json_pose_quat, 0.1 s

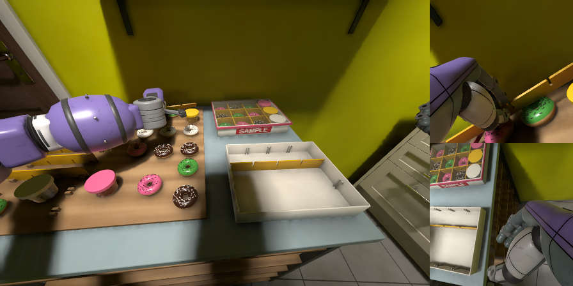R 411 -440 181, -41 68 -61, 81 -3 -59, 39, tips 15 20 124, 21 74 125, 4 74 125, -12 75 122. L 763 171 52, 61 15 -78, -75 -19 -63, 0, tips 15 -41 123, 23 -55 124, 5 -55 124, -10 -42 56. Base. Camera 222 -6 319, 76 -5 -65, -7 -100 0
{"right": {"position": [0.411, -0.440, 0.181], "rotation": [0.440, -0.718, -0.538, -0.043], "gripper": 0.039, "thumb": [0.015, 0.020, 0.124], "index": [0.021, 0.074, 0.125], "middle": [0.004, 0.074, 0.125], "ring": [-0.012, 0.075, 0.122]}, "left": {"position": [0.763, 0.171, 0.052], "rotation": [0.262, -0.744, 0.580, -0.205], "gripper": 0.000, "thumb": [0.015, -0.041, 0.123], "index": [0.023, -0.055, 0.124], "middle": [0.005, -0.055, 0.124], "ring": [-0.010, -0.042, 0.056]}, "base": [0.000, 0.000, 0.000]}

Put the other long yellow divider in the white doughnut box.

{"right": {"thumb": [0.015, 0.020, 0.125]}, "left": {"position": [0.763, 0.171, 0.057], "thumb": [0.016, -0.052, 0.119], "index": [0.022, -0.049, 0.122], "middle": [0.006, -0.049, 0.121]}}
